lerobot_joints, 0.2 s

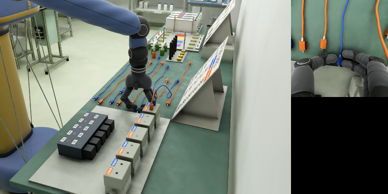R joints 84 31 -110 69 -66 2 126, 906 -292 6, 1 0 -100, 100 6 1, 12, tips 0 -18 158, 15 16 160, -15 17 160. Torso joints 847. Camera 1176 -1233 622, -22 84 -49, 97 26 2
{"j1.pos": 84.0, "j2.pos": 31.5, "j3.pos": -110.1, "j4.pos": 69.4, "j5.pos": -65.8, "j6.pos": 2.4, "j7.pos": 126.4, "grip.pos": 8, "thumb_x.pos": 0.0, "thumb_y.pos": -18.2, "thumb_z.pos": 158.5, "index_x.pos": 15.2, "index_y.pos": 16.3, "index_z.pos": 160.0, "middle_x.pos": -15.2, "middle_y.pos": 16.9, "middle_z.pos": 159.7, "t1.pos": 847.5}

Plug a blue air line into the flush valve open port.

{"j1.pos": 84.0, "j2.pos": 31.5, "j3.pos": -110.1, "j4.pos": 69.4, "j5.pos": -65.8, "j6.pos": 2.4, "j7.pos": 126.4, "grip.pos": 3, "thumb_x.pos": 0.0, "thumb_y.pos": -15.8, "thumb_z.pos": 158.4, "index_x.pos": 15.2, "index_y.pos": 11.3, "index_z.pos": 160.0, "middle_x.pos": -15.2, "middle_y.pos": 11.9, "middle_z.pos": 159.7, "t1.pos": 847.5}
